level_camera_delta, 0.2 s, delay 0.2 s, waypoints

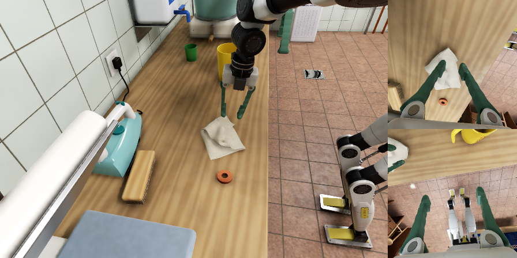R 278 348 822, 0 100 0, 22 0 97, 124. L 92 505 649, -13 99 2, 98 13 -13, 36. Camera 567, -4 66 75, 100 7 0

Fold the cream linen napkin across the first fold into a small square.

R500500500 L502500494503471497509
